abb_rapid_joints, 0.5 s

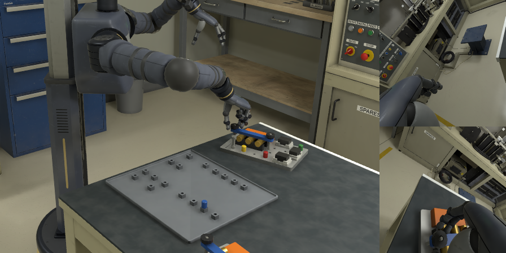R joints 96 49 -112 120 51 -50 61, 501 -130 73, -1 -1 -100, 90 44 -1, 35, tips 14 20 124, 24 71 125, 6 70 125, -10 41 58, -22 41 52. L joints 50 68 -19 135 71 -101 50, 422 293 256, 0 0 -100, -100 0 0, 96, tips 15 12 123, 21 -106 124, 4 -106 125, -12 -107 122, -28 -104 102. Torso joints 558. Base. Camera 274 -1794 802, 4 91 -41, 100 -3 3
T_ROB_R: MoveAbsJ [95.6,48.6,-112.2,119.6,51.1,-50.4,61.2], vmax, fine, tool0;
T_ROB_R: g_MoveTo 35.4;
T_ROB_R: Set_thumb [13.7,20.1,123.9];
T_ROB_R: Set_index [24.0,71.0,125.2];
T_ROB_R: Set_middle [6.0,70.0,124.8];
T_ROB_R: Set_ring [-9.7,41.0,58.3];
T_ROB_R: Set_little [-22.0,41.1,52.3];
T_ROB_L: MoveAbsJ [49.8,67.9,-19.3,135.3,70.9,-101.4,49.6], vmax, fine, tool0;
T_ROB_L: g_MoveTo 96.0;
T_ROB_L: Set_thumb [15.1,12.0,123.1];
T_ROB_L: Set_index [21.1,-105.7,124.2];
T_ROB_L: Set_middle [4.0,-106.2,125.3];
T_ROB_L: Set_ring [-12.5,-106.9,121.5];
T_ROB_L: Set_little [-28.1,-104.4,102.2];
Set_torso [558.5];
Set_base [0.0,0.0,0.0];

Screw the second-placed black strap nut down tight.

T_ROB_R: MoveAbsJ [100.1,49.7,-117.3,115.8,64.9,-37.3,37.0], vmax, fine, tool0;
T_ROB_R: g_MoveTo 36.9;
T_ROB_R: Set_thumb [14.5,21.0,124.4];
T_ROB_R: Set_index [24.0,72.3,125.2];
T_ROB_R: Set_middle [6.0,73.1,124.9];
T_ROB_R: Set_ring [-9.8,40.0,65.8];
T_ROB_R: Set_little [-21.4,39.2,59.7];
T_ROB_L: MoveAbsJ [50.0,67.9,-19.3,135.2,71.0,-101.5,49.6], vmax, fine, tool0;
Set_base [-0.1,0.0,0.0];
